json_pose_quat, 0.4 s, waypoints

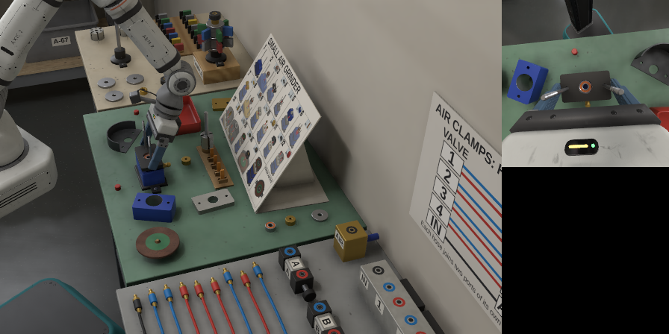R 340 -255 77, -37 20 -91, 49 87 -1, 96. Base. Camera -528 -1378 1128, 59 52 -62, 67 -74 1
{"arm": {"position": [0.340, -0.255, 0.077], "rotation": [0.207, -0.250, -0.945, -0.051], "gripper": 0.096}, "base": [0.000, 0.000, 0.000]}

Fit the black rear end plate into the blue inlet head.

{"arm": {"position": [0.339, -0.255, 0.072], "rotation": [0.208, -0.245, -0.946, -0.054], "gripper": 0.106}}
